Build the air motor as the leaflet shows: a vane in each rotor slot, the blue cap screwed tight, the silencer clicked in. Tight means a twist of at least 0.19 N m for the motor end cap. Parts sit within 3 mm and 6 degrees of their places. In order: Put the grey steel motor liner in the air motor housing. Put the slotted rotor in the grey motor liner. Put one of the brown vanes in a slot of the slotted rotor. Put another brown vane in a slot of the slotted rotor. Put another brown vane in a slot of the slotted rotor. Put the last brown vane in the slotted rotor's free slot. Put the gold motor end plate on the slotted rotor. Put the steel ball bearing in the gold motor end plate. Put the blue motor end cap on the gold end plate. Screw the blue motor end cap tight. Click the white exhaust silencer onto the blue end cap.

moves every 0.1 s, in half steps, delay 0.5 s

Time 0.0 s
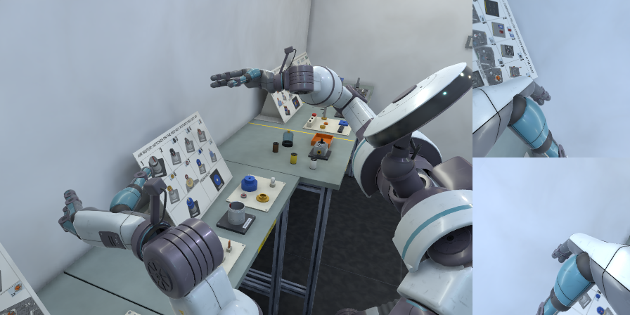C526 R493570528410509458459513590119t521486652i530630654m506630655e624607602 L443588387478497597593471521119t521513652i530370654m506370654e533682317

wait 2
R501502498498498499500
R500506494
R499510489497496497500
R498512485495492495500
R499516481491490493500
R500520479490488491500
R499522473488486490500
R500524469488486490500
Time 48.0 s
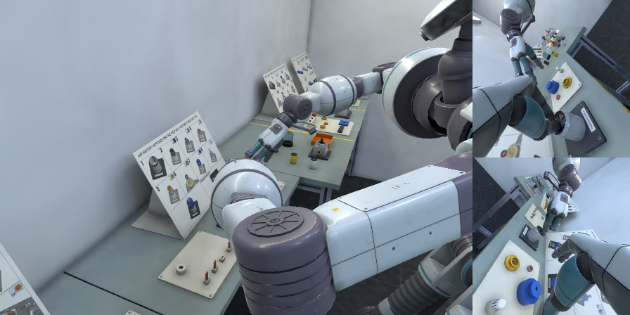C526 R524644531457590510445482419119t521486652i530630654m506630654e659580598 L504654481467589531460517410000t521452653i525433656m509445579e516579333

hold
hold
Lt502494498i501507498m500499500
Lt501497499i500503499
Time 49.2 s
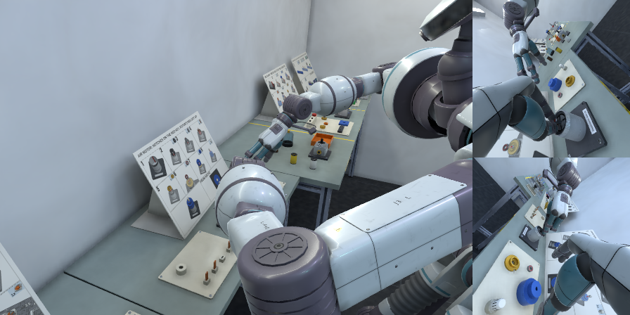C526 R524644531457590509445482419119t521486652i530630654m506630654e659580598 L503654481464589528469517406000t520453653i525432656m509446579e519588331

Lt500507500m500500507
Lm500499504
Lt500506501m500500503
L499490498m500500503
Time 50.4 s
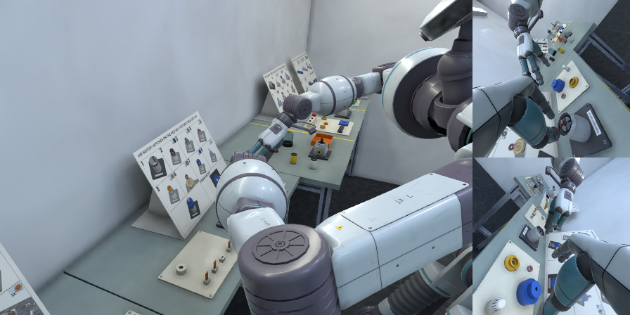C526 R524644531457590509445482419119t521486652i530630654m506630654e659580598 L503649480464589528471518406010t521465653i524424655m509446592e519586330

L484498439495446495500
L486502440495446496500
L486504438494446498500e513520489
L484506437494446500500e509516496
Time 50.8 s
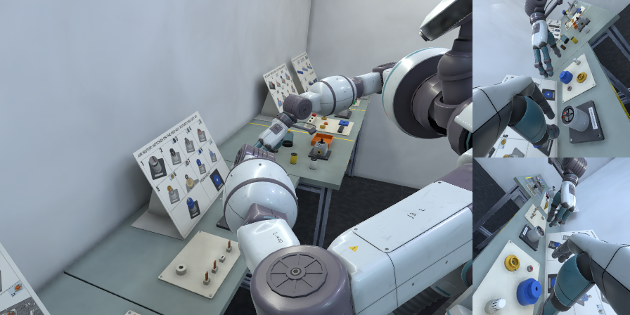C526 R524644531457590509445482419119t521486652i530630654m506630654e659580598 L501645471465592517498517401005t522460653i524424655m509446593e523591322

L484508437493446502500e507520504
L486512438493446504500e506524510
L486516440492446508500e503524513
L484520439491446510500e499526518
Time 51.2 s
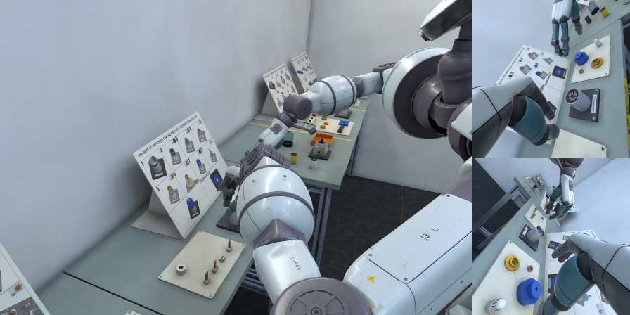C526 R524644531457590509445482419119t521486652i530630654m506630654e659580598 L498645457467594501536514408004t522460653i524424655m509446593e529599317

L486526440490446512500e498528520
L488532445490452512500
L488536453490460512500
L493542467493472509500
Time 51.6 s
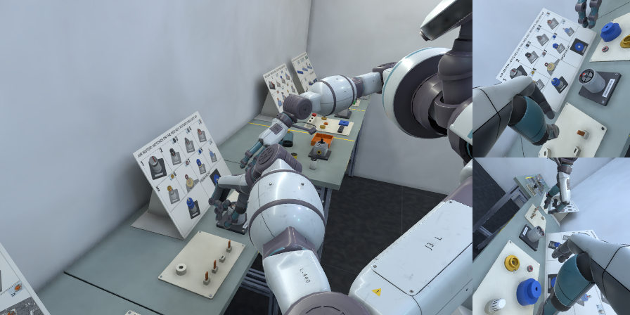C526 R524644531457590509445482419119t521486652i530630654m506630654e659580598 L495646443469594486569512428004t522460653i524424655m509446593e531603316

L496540484495484505500
L499528496
L500514500
hold
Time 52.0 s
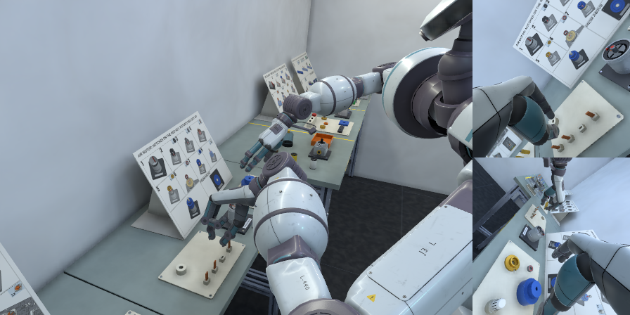C526 R524644531457590509445482419119t521486652i530630654m506630654e659580598 L492650431471592472588514454004t522460653i524424655m509446593e532608318

hold
hold
L500512500e500500500
L500524500e502504501
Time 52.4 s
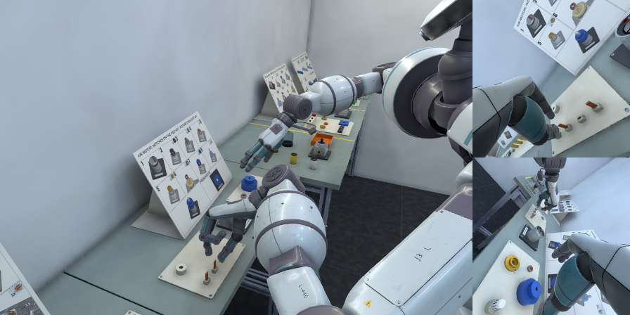C526 R524644531457590510445482419119t521486652i530630654m506630654e659580598 L491658424472589464594517470004t522460653i524424655m509446593e533614321

L500530500e504510501
L500526500e506510500
L500516500
hold
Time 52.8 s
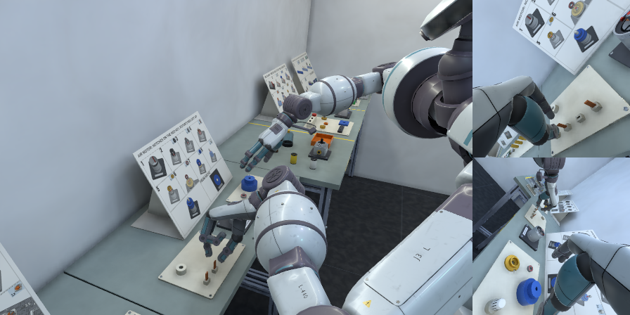C526 R524644531457590509445482419119t521486652i530630654m506630654e659580598 L491659425472589464594517470004t522460653i524424655m509446593e534614321

hold
hold
Lt500498500i500501500
Lt500495500i501504501
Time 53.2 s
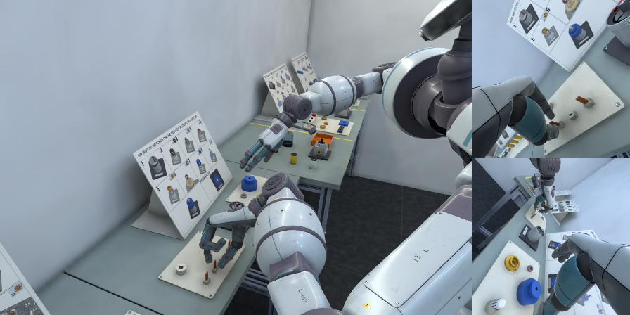C526 R524644531457590509445482419119t521486652i530630654m506630654e659580598 L491664425472589463594517470004t522460653i524424655m509446593e534615321

L500500500499500502500t500495500
Lt500495500i501505500
Lt500495500i501507500
Lt499495500i500507500
Lt500499499i500504499
Lt500495498i500506498m500500499
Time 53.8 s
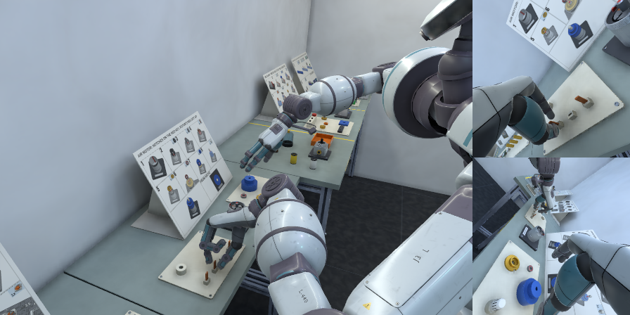C526 R524644531457590509445482419119t521486652i530630654m506630654e659580598 L491664425472589463594517470002t522458654i524425655m509446593e534616321

Lt501492497i501508497m500501496
hold
Lm500500496
L500496500m500500496
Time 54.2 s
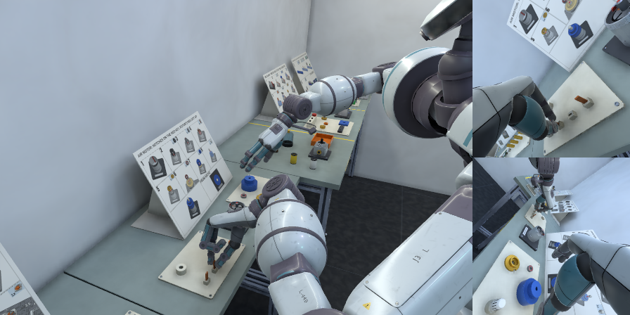C526 R524644531457590509445482419119t521486652i530630654m506630654e659580598 L491664425471588463594518470000t522453654i525431656m509446593e534616321

L500480500m500500496
L499460502
L503436513m500500496e480476513
L508422529502500499500e469474531
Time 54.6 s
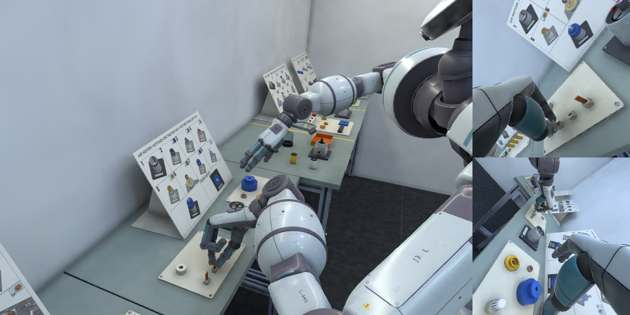C526 R524644531457590509445482419119t521486652i530630654m506630654e659580598 L491664425471588463594518470000t521452653i525433655m509446590e534616321

L513422556m500500496e459480557
L520434576e456492583
L522448591501498498500m500499498e455498602
L524464598502498499500e461506610
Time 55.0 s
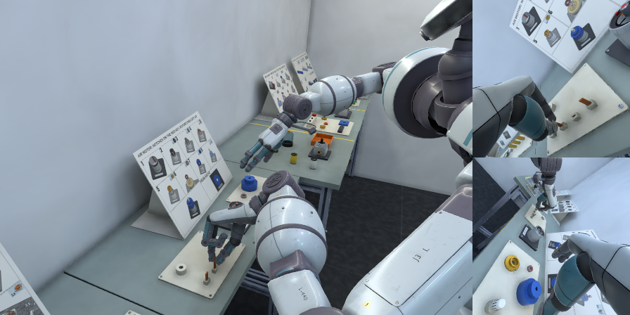C526 R524644531457590509445482419119t521486652i530630654m506630654e659580598 L491660425471588463594518470000t521452653i525433655m509446585e534614321

L525478603502498499500m500498499e468510614
L525484603502500499500e471496612
L525496603502500499500e466468607
L526506601e467454603
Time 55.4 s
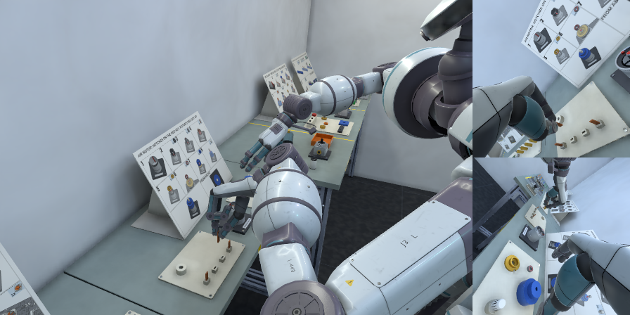C526 R524644531457590510445482419119t521486652i530630654m506630654e659580598 L493645435472589465594518470000t521452653i525433655m509446581e526610331

L523514589502500499500e481474588
L517522571e497502570
L511530543502500499500e504516538
L505530518e506516514
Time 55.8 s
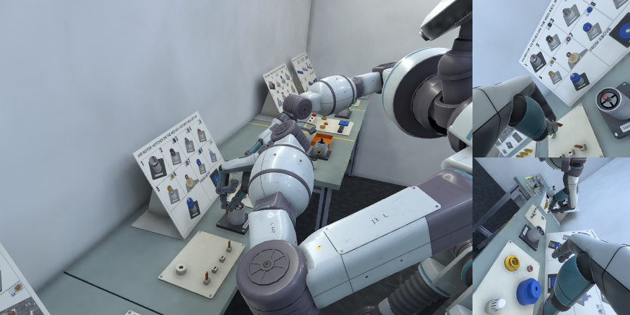C526 R524644531457590510445482419119t521486652i530630654m506630654e659580598 L498640454473590466594517471000t521452653i525433655m509445579e519611355

L503520505e504510501
hold
L500500500502500501500
hold
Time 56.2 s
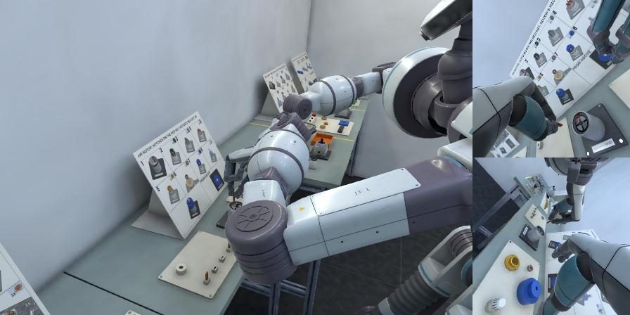C526 R524644531457590510445482419119t521486652i530630654m506630654e659580598 L503642475474591467595516472000t521452653i525433655m509444579e515606374

hold
hold
L498502499
L500508500
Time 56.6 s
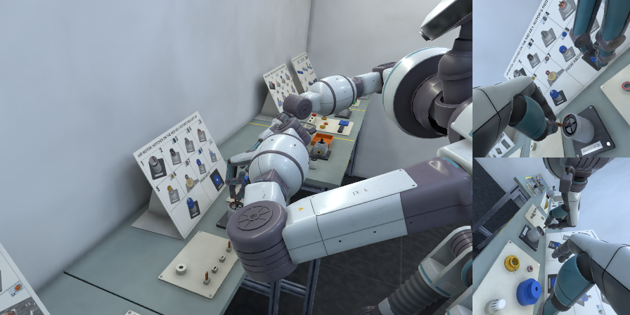C526 R524644531457590510445482419119t521486652i530630654m506630654e659580598 L504646478474591468595517472000t521452653i525433655m509444579e515608377

L501512498
L501512498
L500512500
L500512500
L500512500
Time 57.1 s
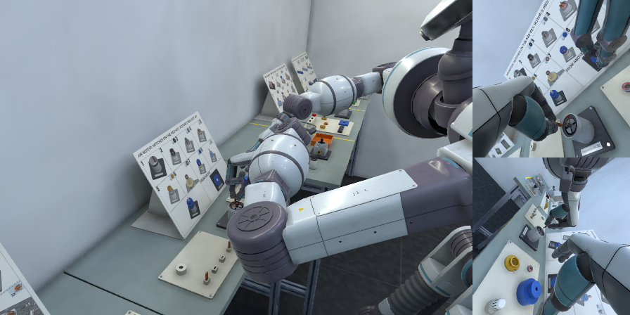C526 R524644531457590509445482419119t521486652i530630654m506630654e659580598 L504646478474591468595517472000t521452653i525433655m509444579e516608376

L500510500
L500508500
L500506500
L500506500
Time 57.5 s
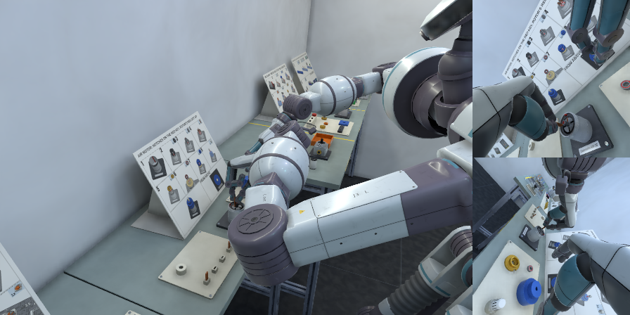C526 R524644531457590509445482419119t521486652i530630654m506630654e659580598 L504649478474591468595517472000t521452653i525433655m509444579e516609376

L500508500
L500510500
L501510502
L501510502
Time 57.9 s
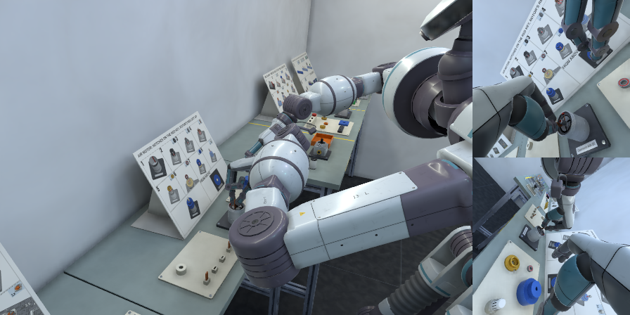C526 R524644531457590509445482419119t521486652i530630654m506630654e659580598 L504651478474591468595517472000t521452653i525433655m509444579e517611376

hold
hold
hold
Lt501495499i501504499
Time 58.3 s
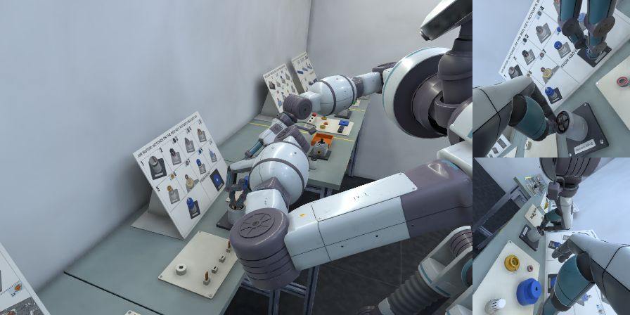C526 R524644531457590509445482419119t521486652i530630654m506630654e659580598 L504652478474591468595517472000t521452653i525433655m509444579e517612375

Lt500498500i500501500
Lt500501500i500499500
hold
Lt500501499
Lt500501500i500499500
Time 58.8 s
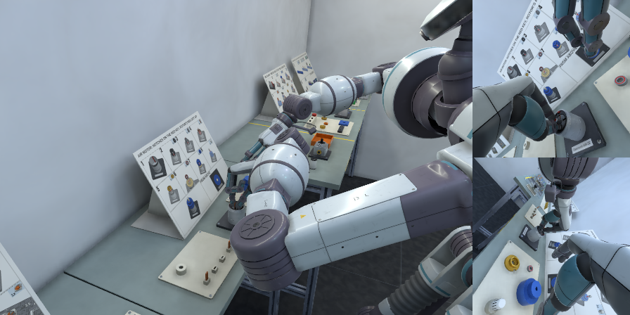C526 R524644531457590509445482419119t521486652i530630654m506630654e659580598 L504654478474591468595517472000t521452653i525433655m509444579e517612376

Lt500504500i499497500
Lt500507500i499492499m500501505
Li499494499m500503506
Lt500503500m500503507
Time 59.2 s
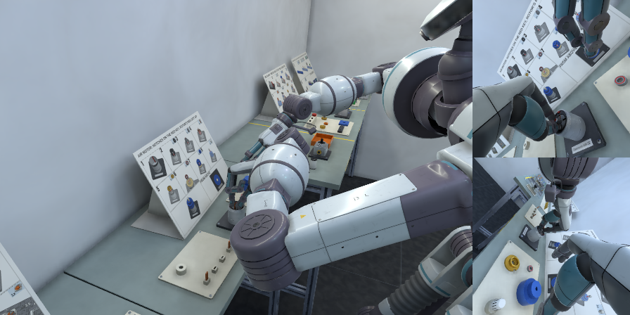C526 R524644531457590509445482419119t521486652i530630654m506630654e659580598 L504654478474591468595517472000t521453653i525432656m509444579e517612376

L500496500m500502505
L500482500t501502501i500500501m500501504e494486500
L499466496m500500503e490478499
L497462481m500500503
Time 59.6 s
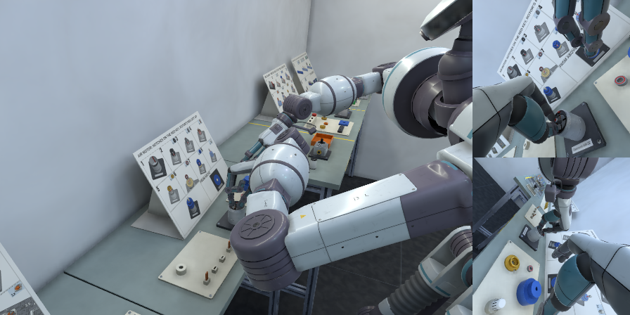C526 R524644531457590509445482419119t521486652i530630654m506630654e659580598 L504654478474591468595517472000t521457653i524429655m509444580e517612376

L494472461498500499500t500499500m500499502
L490484433496502501500m500499502
L488496409495502503500e501484413
L487510397495500503500m499499502e508486398
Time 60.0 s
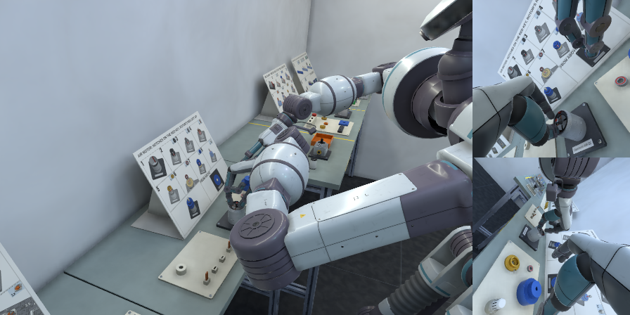C526 R524644531457590509445482419119t521486652i530630654m506630654e659580598 L504653478474591468595517472003t521459653i524424654m509448588e517611376

L487524399496500501500e516492399
L487540413496500501500m500499501e520502412
L489548435e521508433
L496546463e517512463
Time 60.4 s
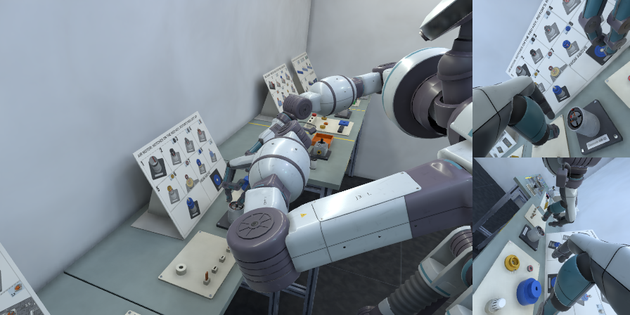C526 R524644531457590509445482419119t521486652i530630654m506630654e659580598 L503646470474591467594517471003t522459653i524425655m509447591e516608368

L497536487498500499500
L499522498
L500508500
hold
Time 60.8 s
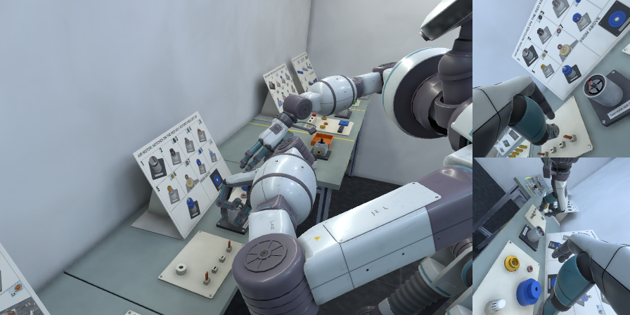C526 R524644531457590509445482419119t521486652i530630654m506630654e659580598 L500651449472589465594518470003t522459653i524425655m508446593e518606347

hold
hold
L500512500
L499526502
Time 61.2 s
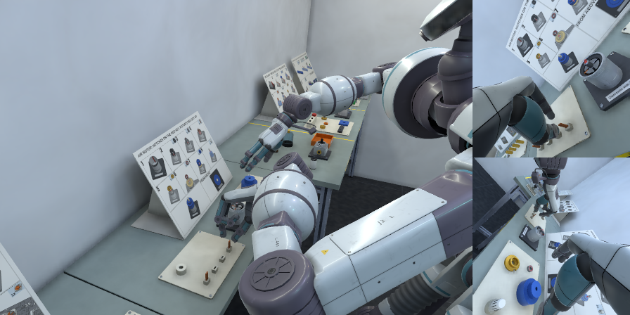C526 R524644531457590509445482419119t521486652i530630654m506630654e659580598 L500658444472589464594517470004t522459653i524425655m509446593e521608342

L500530500
L500526500
L500516500
L500506500
hold
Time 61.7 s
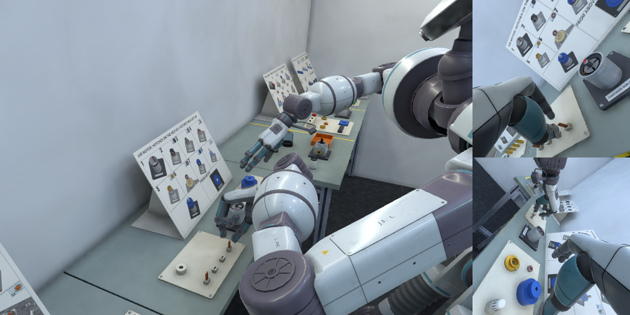C526 R524644531457590509445482419119t521486652i530630654m506630654e659580598 L500659444472589464594517470004t522459653i524425655m509446593e521609342

hold
Lt500496500i501505500
Lt500495500i501506500
Lt500495500i501507500
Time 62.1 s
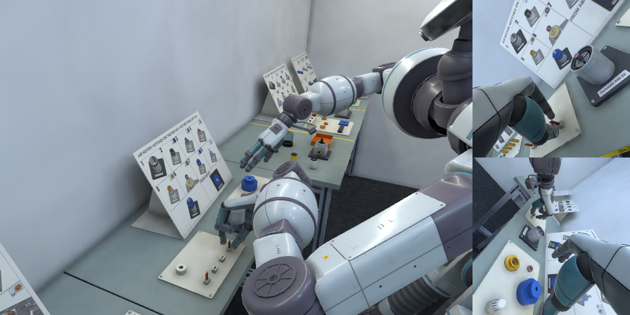C526 R524644531457590509445482419119t521486652i530630654m506630654e659580598 L500664444472589463594517470004t522459653i524425655m509446593e522612342

Lt500495500i501507500
Lt499495500
Lt500499500i500502500
Lt500497498i500505498m500500499
Lt501493497i501509497m500501496
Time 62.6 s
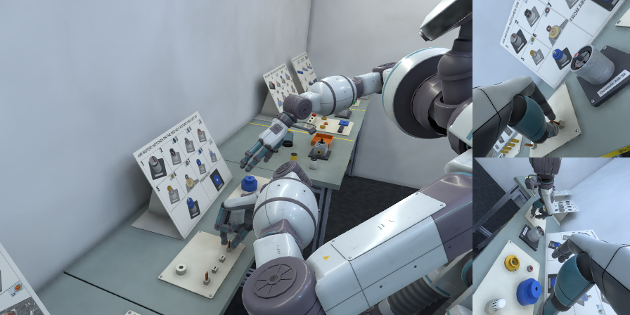C526 R524644531457590509445482419119t521486652i530630654m506630654e659580598 L500664444472589464594517470000t522455653i525429656m509446593e522612342

hold
Lm500500496
Lm500500496
Lm500500496
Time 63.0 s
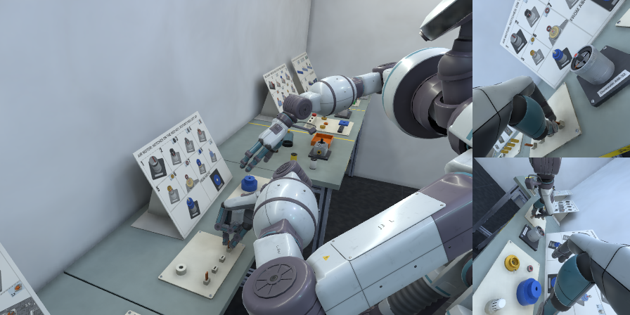C526 R524644531457590509445482419119t521486652i530630654m506630654e659580598 L500664444472589464594517470000t521453654i525432656m509446593e522612342

hold
L500490500m500500496
L500472500e493482502
L500448506m500500496e485472508
